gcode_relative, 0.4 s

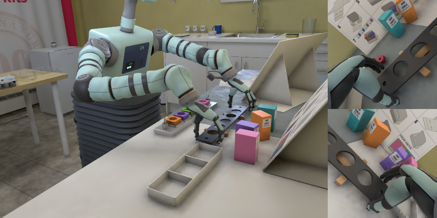R 668 -347 21, 0 0 -100, 100 -1 0, 60, tips 13 5 105, 20 79 106, 5 77 105. L 673 -48 23, 0 0 -100, -100 1 0, 68, tips 13 1 104, 20 -79 105, 5 -80 105. Base. Camera 975 -1047 384, -52 79 -33, 84 53 -5

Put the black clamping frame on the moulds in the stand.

T1 G91 G1 X0.0 Y0.0 Z0.0 A0.0 B0.0 C0.0 S61.1
T1 M100 (thumb) -0.1 6.4 0.1
T1 M100 (index) 0.0 -5.8 -0.1
T1 M100 (middle) 0.0 -6.3 0.0
T2 G91 G1 X0.0 Y0.0 Z0.0 A0.0 B0.0 C0.0 S61.0
T2 M100 (thumb) 0.2 -6.6 0.1
T2 M100 (index) -0.2 7.7 0.0
T2 M100 (middle) 0.4 5.1 0.1
